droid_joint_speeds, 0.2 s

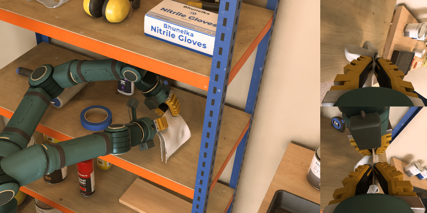R joints -58 63 6 60 50 12 71, 404 537 1110, 17 93 -34, 79 8 61, 2. L joints 110 55 122 96 -82 76 -86, 406 619 1100, 56 23 -80, 81 7 59, 2. Torso joints 10. Camera 859 -380 2006, -35 70 -63, 88 47 4

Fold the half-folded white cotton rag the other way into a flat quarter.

[-0.13, 0.35, -0.59, -0.80, -0.28, 0.53, 0.16, 0.97, -0.26, 0.12, -0.16, -0.15, -0.14, -0.46, 0.22, 0.98, 0.000]
